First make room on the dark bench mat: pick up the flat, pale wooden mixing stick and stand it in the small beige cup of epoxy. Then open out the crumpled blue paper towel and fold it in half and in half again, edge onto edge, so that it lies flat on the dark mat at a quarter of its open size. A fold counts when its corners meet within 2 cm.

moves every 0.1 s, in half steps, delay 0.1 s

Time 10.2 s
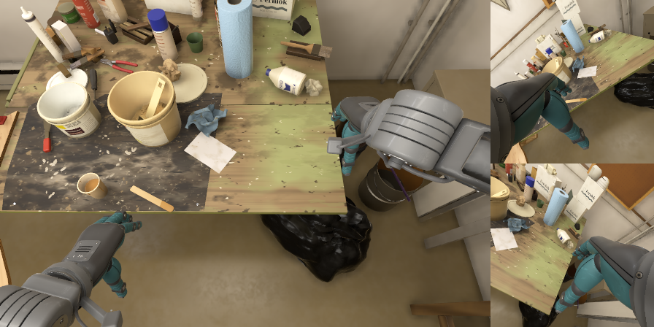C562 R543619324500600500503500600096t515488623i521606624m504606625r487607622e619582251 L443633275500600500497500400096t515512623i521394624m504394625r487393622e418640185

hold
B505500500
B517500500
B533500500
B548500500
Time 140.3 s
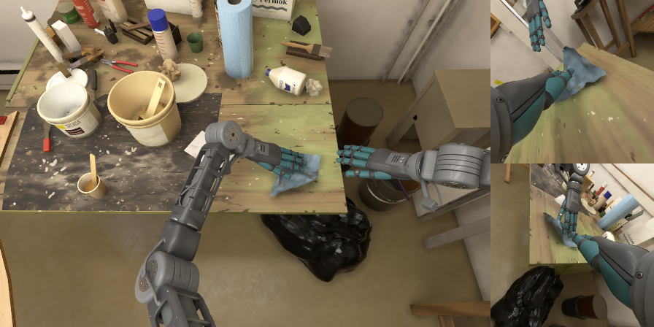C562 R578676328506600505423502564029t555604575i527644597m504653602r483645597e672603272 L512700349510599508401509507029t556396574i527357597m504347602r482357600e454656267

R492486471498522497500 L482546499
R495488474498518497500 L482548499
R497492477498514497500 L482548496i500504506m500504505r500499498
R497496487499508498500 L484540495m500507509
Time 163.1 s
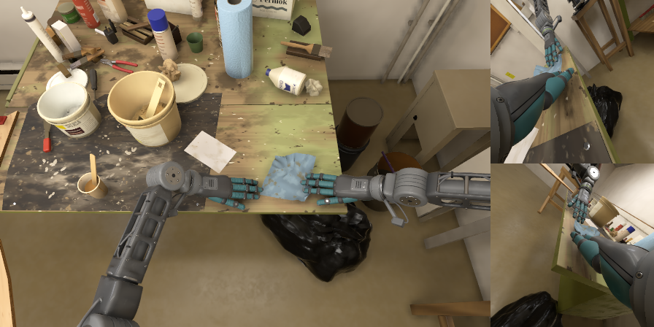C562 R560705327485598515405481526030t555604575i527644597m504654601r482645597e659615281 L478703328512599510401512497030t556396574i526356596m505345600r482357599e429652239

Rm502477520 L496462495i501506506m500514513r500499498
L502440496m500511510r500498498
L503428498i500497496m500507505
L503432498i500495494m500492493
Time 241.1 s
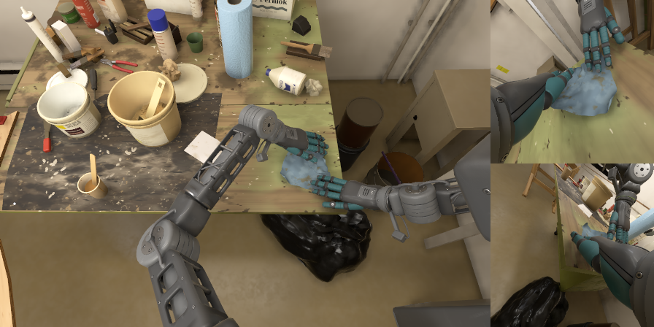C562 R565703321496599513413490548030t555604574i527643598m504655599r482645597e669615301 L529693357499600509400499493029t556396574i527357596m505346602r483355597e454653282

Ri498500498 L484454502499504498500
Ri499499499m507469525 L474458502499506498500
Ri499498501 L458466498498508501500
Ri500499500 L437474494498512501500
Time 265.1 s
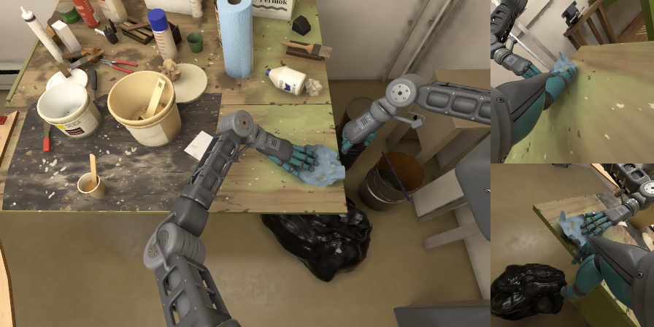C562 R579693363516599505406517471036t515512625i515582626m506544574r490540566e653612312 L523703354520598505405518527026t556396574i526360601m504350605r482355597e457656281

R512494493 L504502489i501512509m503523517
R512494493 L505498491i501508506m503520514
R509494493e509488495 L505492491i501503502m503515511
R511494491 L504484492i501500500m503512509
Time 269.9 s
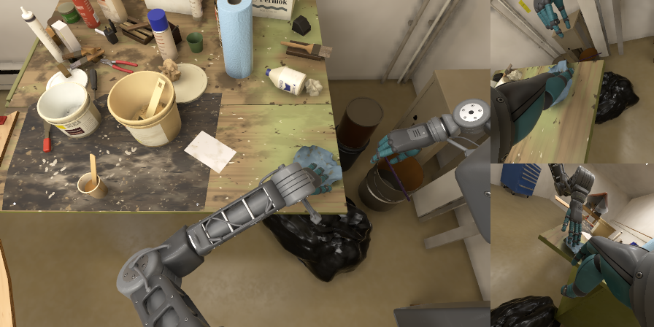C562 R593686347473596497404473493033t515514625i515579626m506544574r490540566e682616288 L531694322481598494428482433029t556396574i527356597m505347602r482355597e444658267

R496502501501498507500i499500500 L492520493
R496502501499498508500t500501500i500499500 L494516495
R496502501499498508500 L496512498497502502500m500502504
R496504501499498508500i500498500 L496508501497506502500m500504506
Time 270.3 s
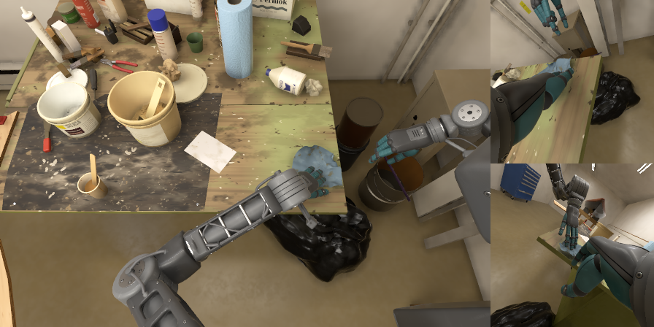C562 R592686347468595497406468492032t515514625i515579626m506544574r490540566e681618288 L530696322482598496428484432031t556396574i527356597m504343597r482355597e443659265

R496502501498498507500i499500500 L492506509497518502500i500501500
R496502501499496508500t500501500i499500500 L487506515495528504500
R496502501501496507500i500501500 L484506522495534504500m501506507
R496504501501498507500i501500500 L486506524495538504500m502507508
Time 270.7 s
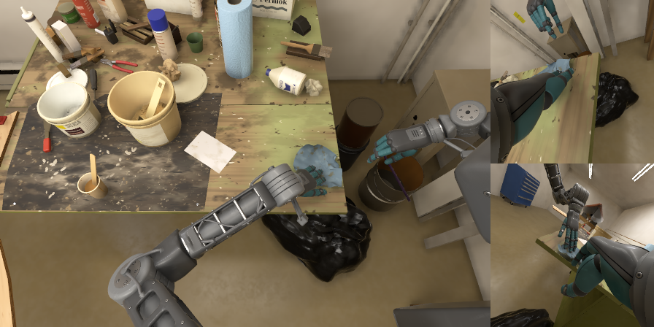C562 R591687347463593496408463490031t515515625i514578626m506544574r490540566e681620289 L529696324482598499420485443031t556396574i526357596m503343598r482355597e441657265

R496502501499498508500 L487508525496540505500i500500501m503507508
R496502501499498508500i500499500e496518501 L490508526495540506500m504507508
R496502501499498508500 L492508526495538506500m504507508
R497502500498498507500t500502500i500498500 L494508528495540506500m505508508
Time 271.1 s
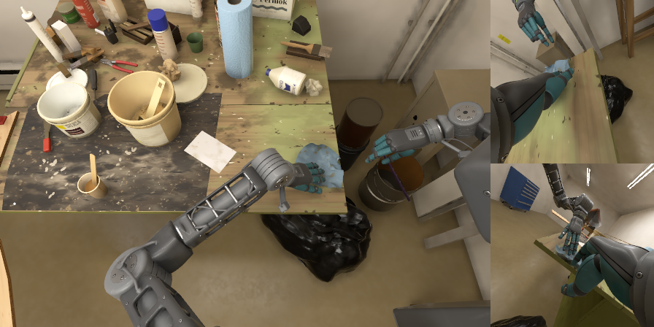C562 R590687348458591495410458489030t515515625i515578626m506544574r490540566e680622289 L526696330482598504407485465030t556396574i527356597m502345600r482355597e441654268

R497502500498498507500t500501500i500499500e498520497 L496510531495540506500m505508508
R497502500501498507500t500502500i500498500 L499510531495540506500m505508508
R496504498501496507500t499500500i500500499 L501510530495540506500m505508508
R496502498499496508500i500501500e494518499 L504512528496538508500m504508509
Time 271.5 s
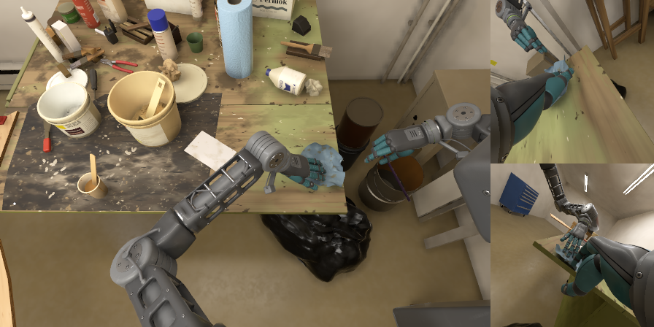C562 R589687348454588494412453488028t515517625i515576626m506544574r490540566e679626289 L525695338485598509402486490029t556396574i526357597m504347602r482355597e443652273

R497502500i500501500 L505512526496532508500m505508509
R499504498499500506500 L504512518496526508500
L503512508m503507507
hold
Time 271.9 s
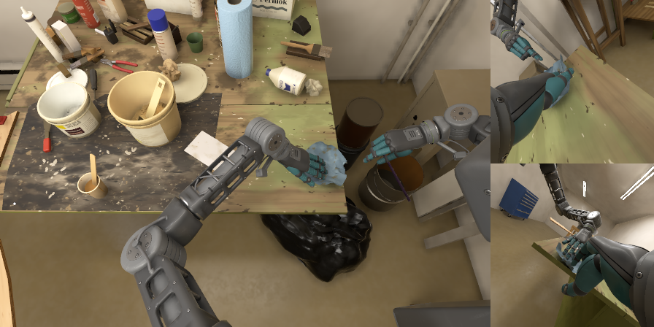C562 R588688348450586493415449487029t515517625i515577625m506544574r490540566e678629289 L526695343487599511401486510029t556396574i526357597m505347603r482355597e448651278

hold
Lm502506506
hold
Lm501506507
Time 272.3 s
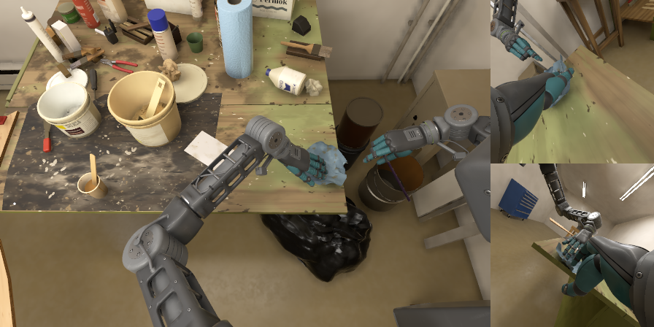C562 R588688348450586493415449487029t515517625i515577625m506544574r490540566e678629289 L526695343487599511402486511029t556396574i526357597m506347602r482355597e449651279

hold
Lm501506507
R503500498
Lm501506507
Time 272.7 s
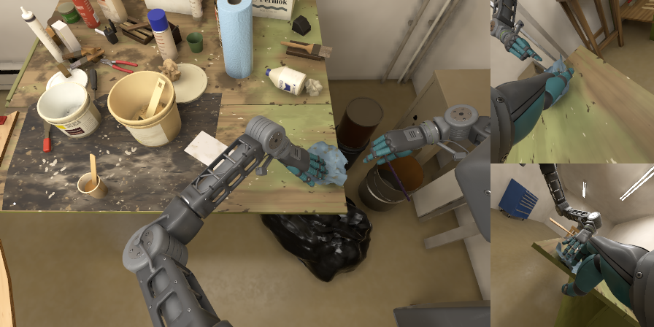C562 R588688348450586493415449487029t515517625i515577625m506544574r490540566e678629289 L526695343487599511402486511029t556396574i526357597m505346602r482355597e449651279

L501512494499502508500
Lm500507507
Lm501508508
R493500501500498500500e494512502 L499512496
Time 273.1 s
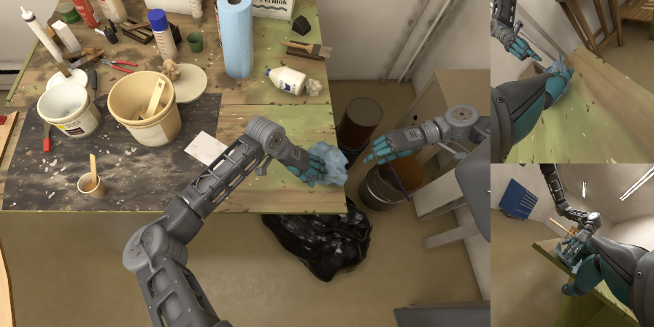C562 R588688348450586493415449487029t515517625i515577625m506544574r490540566e678629289 L526696343487599511402486511030t556396574i526357597m504346601r482355597e449651279

R480500503500494500500e485522509 L498516497
R462498507500490500500e472524522 L493522498498500507500
R450496511499488498500 L492528496499500506500
R445496515500486500500 L490532497499500506500
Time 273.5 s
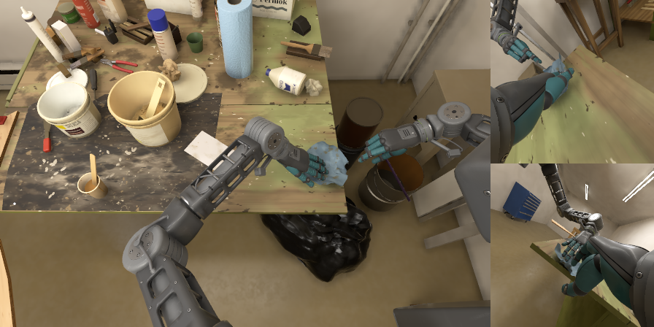C562 R582687349451586490416450482029t515517625i515577625m506544574r490540566e674633293 L526697343489599511401488511031t556396574i526356597m505344598r482355597e448651278

R445498515500486500500 L490534497498502507500m501510511
R451502508500488500500e455522530 L489536496498502507500i500501501
R461508502e468524517 L491538495
R471514495500498500500 L489540493497500510500i500503504
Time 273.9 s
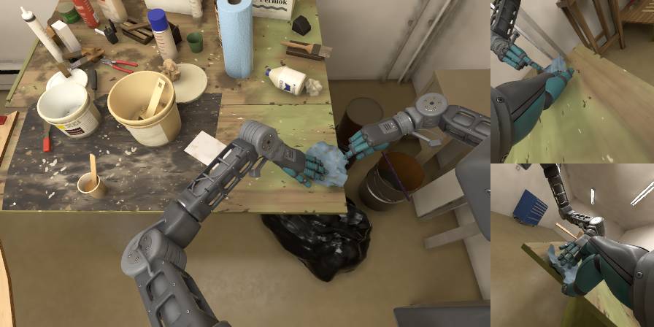C562 R573687352451586486417449475029t515517625i515577625m506544574r490540566e666635298 L525699344494599511401493512034t556396574i527353593m504341594r482355597e448652277

R475518491 L489540493i500505506m501514516
R479514493t500506500i500495500 L491538495498500514500i501506507m501515518r501501502
R484514492 L491536495498500517500i501508509m501517519
R491508495i500495500 Li501507508m501519521r501503504
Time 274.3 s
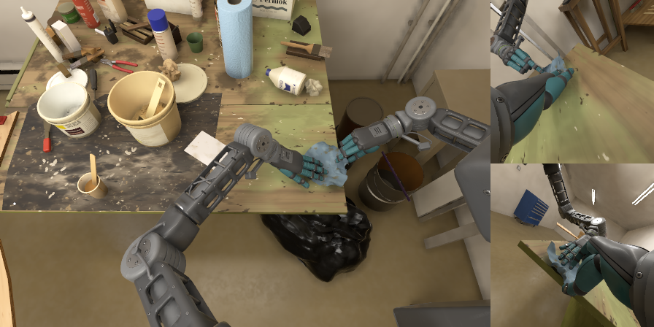C562 R568690351452586486417449475025t515519625i515575625m506544574r490540566e663639300 L525701344499599511401497513036t556396574i526351590m505339592r482353594e447654275

Rt500505500i500495500 Lm501520522r501504505
R498502497t501505500i500495500 Li501508509m501521523r501504505
Rt501505500i500495500 Li501508510m500522523r501504506
Rt500506500i500495500 Li501509510m500523524r501505506
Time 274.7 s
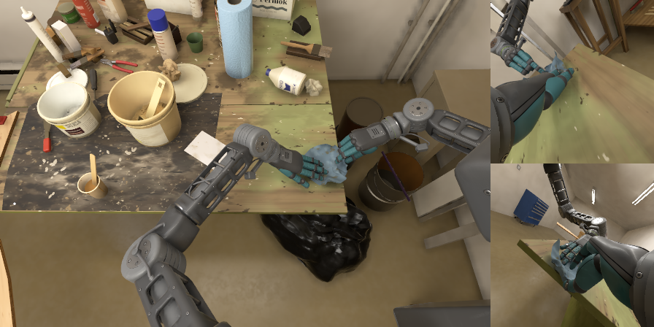C562 R567691351452586486417450475016t515525625i515569625m506544574r490540566e662639300 L525701344500599511401498513035t556396574i527352591m505340593r482353595e447654275

Rt500506500i500495500 Li501509511m500524525r501505506
Rt500506500i500495500 Lm500526525
Rt500507499i500495500 Li501510511m500526525r501505506
Rt500507499i500495500 Li501510512m500527526
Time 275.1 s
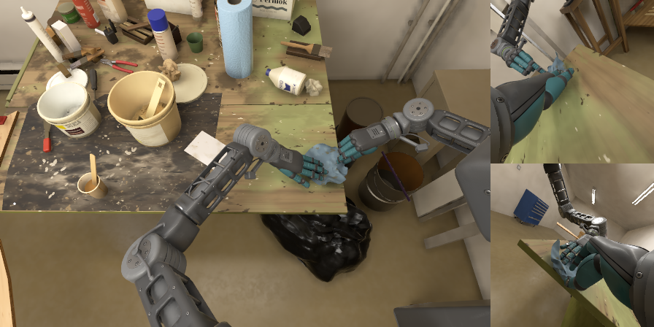C562 R567691351452586486417450475008t515531625i516563626m506544574r490540566e662639300 L525701344501599511401499513034t556396574i527353593m505341595r482354597e447654275

Rt500506500i500494500 Li501511512m499528526r501505505
Rt500505500i501494500 Li501511512m499530526r501504504
Rt500505500i501494500 Li501512513m499530526
Rt500506500i501494500 L484536492i501513513m499531526
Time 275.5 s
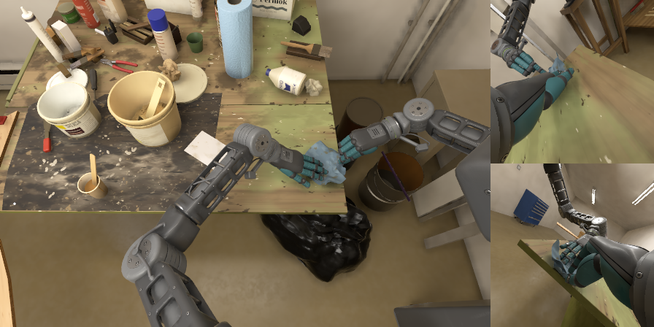C562 R567691351452586486417450475000t515537625i516556626m506544574r490540566e662639300 L526700344501599511401500513032t556396574i527355595m505343597r482356599e447654275

Rt500507499i501494499
Rt500508499i501493498 Lr501502502
Rt501508499i501493498 Lr501502501
Li501513512r501501500
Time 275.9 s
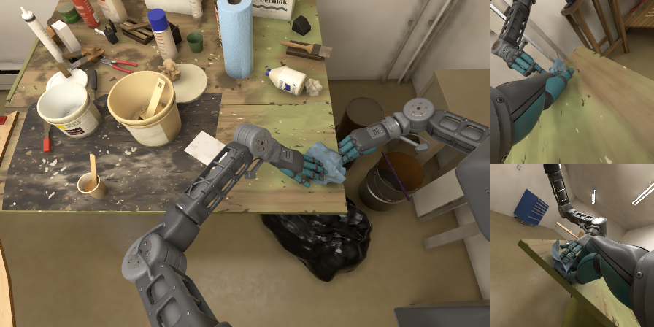C562 R567691351452586486417450475000t514541625i517551626m506544574r490540566e662639300 L526700344501599511401500513031t556396574i527356596m505343598r482357600e447654275

Rt501508497i501494498m500500499r500500499
Rt502519493i503482493m500500497r500500497 Li501513513
Rt504529488i505473487
Rt504530488i505472486m500500497r500500497 Li502513513r500499499
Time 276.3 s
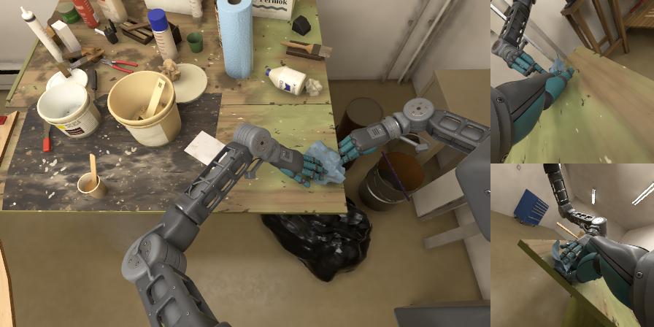C562 R567691351452586486417450475000t513542625i517551625m506544573r490540565e662639300 L525700344502599511401500513031t556396574i526356596m504344598r483358599e447654275

Rt505530487m500500497r500500497 Lr499498499
Rm500500497r500500497 Lm500529525
Rt507530487i505473486m500500497r500500497 Li502514513r499498499
Rm500500497r500500497
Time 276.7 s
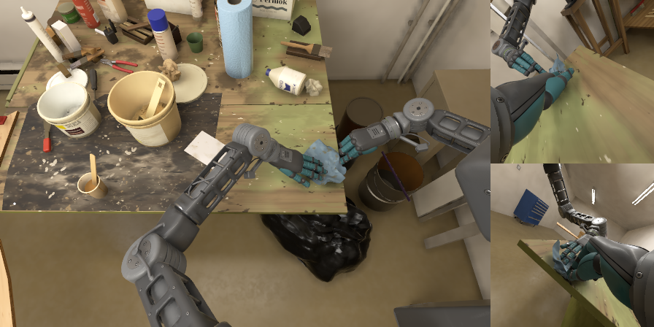C562 R567691351452586486417450475000t511544625i517549625m506544569r490540560e662639300 L525700344502599511401501513031t556396574i527356596m505344598r482355598e447654275

Rm500500497 Lm499530525
Rm500500497r500501497
R496502495t508531487m500500497 Lm499531525
R494502495m500500497 Li502514513
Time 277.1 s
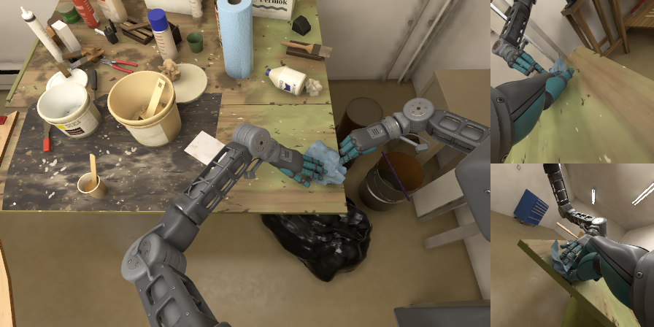C562 R567691351452586486417450475000t510543625i517549625m506544565r490541557e662639300 L525700344502599511401500513031t556396574i527356596m505344598r482355597e447654275

Rm500501498r500501499
hold
Rr499502499
Rm500500499
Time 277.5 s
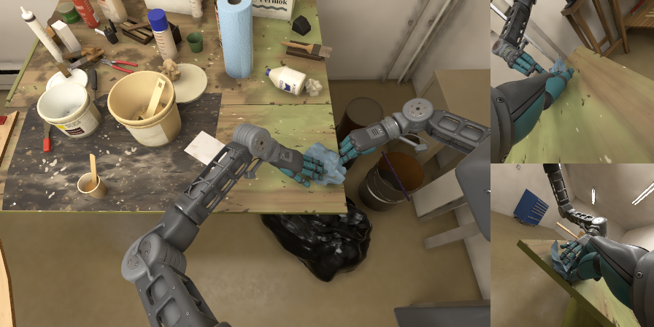C562 R567691350452586486417450475000t510543625i517549625m506545564r490542556e662639300 L525700344502599511401500513030t556396574i527357597m505344599r482355597e447654275

R498504497
R502504499498496504500
R504504502496494508500
R508506507496492511500
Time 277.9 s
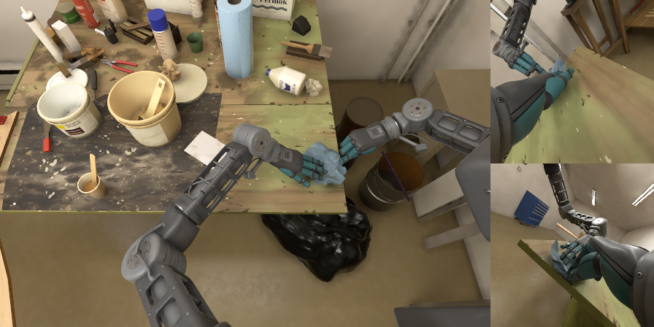C562 R567691351450585484419447474000t510543625i517549625m506546563r489544555e661640300 L525700344502599511401500513030t556396574i527357597m505344599r482355597e447654275

R511508507496492511500
R511506507496492511500e480522500
R509504505496494511500e482524499
R508506504497494510500e480522500
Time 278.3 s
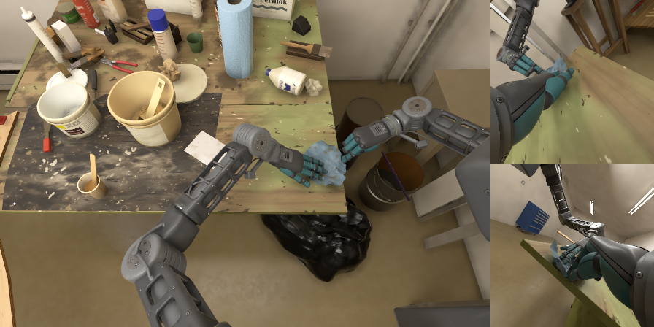C562 R569692352444580479425440471000t510544625i517549625m506546563r489544555e657644300 L525700344502599511401500513030t556396574i527357597m504344599r482355597e447654275

R508506507498494507500e481516502
R508504507496494505500e481514502
R506504505496496505500e482514504
R508504504498496507500e481514502 Lm499530525
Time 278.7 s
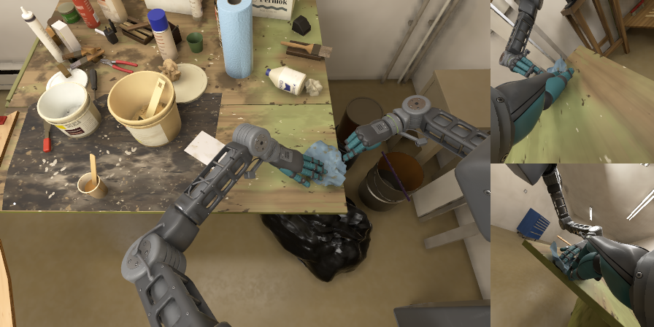C562 R571692354442578476428437470000t510544625i517549625m506546563r489544555e654647301 L525700344502599511401500513030t556396574i527357597m504344599r482355597e447654275

R508504504498496507500e481512505 Li502513512
R506504505498496507500e480512503
R505504504496496505500t505500500i499502501m500498503r501498504e481512502
R503504500m500498506r501497507 Lm499531525
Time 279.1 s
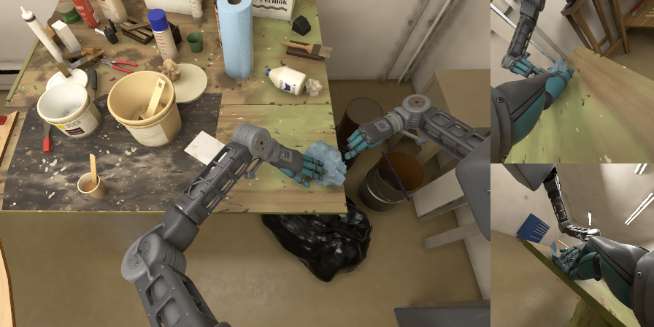C562 R573692355439574473432433469000t510543625i517549625m506546564r489544555e651649301 L525700344502599511401500513030t556396574i527357597m505344599r482355597e447654275

Rt504499499i500501500m500498508r500498507
Rt502504498i501497499r500499505
Rt502505498i501496499m500500503
Rt502506498i501495499m500501499r500500499
